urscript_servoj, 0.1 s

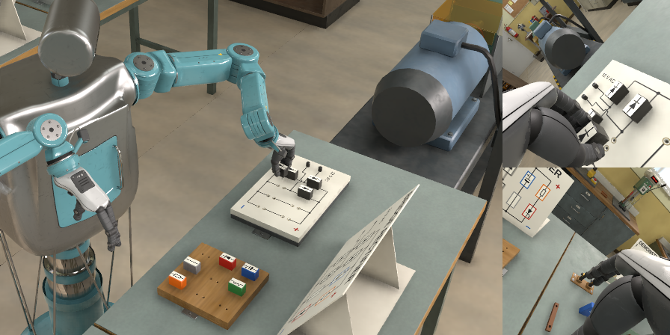R joints 123 53 -82 135 -96 94 -99, 402 -181 304, 0 0 -100, 100 0 0, 96, tips 15 -12 123, 21 106 124, 4 106 125. L joints 73 75 -73 121 56 -115 134, 390 451 108, 0 0 -100, 6 -100 0, 16, tips 16 -31 124, 21 -62 126, 4 -62 125. Torso joints 305. Base. Camera 1324 -829 1297, -50 62 -60, 75 66 5
servoj([2.1385, 0.9314, -1.4361, 2.3498, -1.6793, 1.6341, -1.7351]) # right
rq_move(0) # right
set_thumb([0.015, -0.012, 0.123]) # right
set_index([0.021, 0.106, 0.124]) # right
set_middle([0.004, 0.106, 0.125]) # right
servoj([1.2802, 1.3082, -1.2756, 2.1131, 0.9737, -2.0013, 2.3310]) # left
rq_move(213) # left
set_thumb([0.016, -0.031, 0.124]) # left
set_index([0.021, -0.062, 0.126]) # left
set_middle([0.004, -0.062, 0.125]) # left
set_torso([0.305])
set_base([0.000, 0.000, 0.0000])

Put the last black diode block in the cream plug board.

servoj([2.1407, 0.9311, -1.4345, 2.3490, -1.6767, 1.6356, -1.7358]) # right
servoj([1.2511, 1.3087, -1.3030, 2.0481, 0.9745, -1.9776, 2.3975]) # left
rq_move(252) # left
set_thumb([0.017, -0.049, 0.118]) # left
set_index([0.020, -0.050, 0.122]) # left
set_middle([0.004, -0.056, 0.123]) # left
